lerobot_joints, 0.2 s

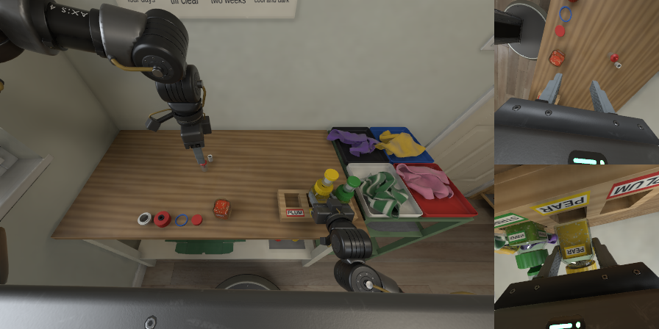R joints -3 37 -54 132 61 -46 1, 444 -260 99, 90 1 -44, -1 100 0, 58. L joints 117 20 -112 111 -69 19 103, 483 146 282, 0 0 -100, 98 22 0, 54. Torso joints 790. Base. Camera 126 0 679, 62 1 -79, 2 -100 0
{"right_j1.pos": -3.0, "right_j2.pos": 36.9, "right_j3.pos": -54.2, "right_j4.pos": 132.5, "right_j5.pos": 61.0, "right_j6.pos": -46.1, "right_j7.pos": 0.6, "right_grip.pos": 52, "left_j1.pos": 117.1, "left_j2.pos": 20.1, "left_j3.pos": -112.2, "left_j4.pos": 111.3, "left_j5.pos": -69.3, "left_j6.pos": 19.4, "left_j7.pos": 102.5, "left_grip.pos": 49, "t1.pos": 789.7, "forward.pos": 0.0, "left.pos": 0.0, "turn_left.pos": 0.0}

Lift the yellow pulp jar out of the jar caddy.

{"right_j1.pos": -2.3, "right_j2.pos": 33.4, "right_j3.pos": -53.9, "right_j4.pos": 134.1, "right_j5.pos": 61.6, "right_j6.pos": -47.9, "right_j7.pos": -4.9, "right_grip.pos": 41, "left_j1.pos": 117.1, "left_j2.pos": 20.2, "left_j3.pos": -112.2, "left_j4.pos": 111.3, "left_j5.pos": -69.3, "left_j6.pos": 19.3, "left_j7.pos": 102.5, "left_grip.pos": 49, "t1.pos": 789.8, "forward.pos": 0.1, "left.pos": 0.0, "turn_left.pos": 0.0}
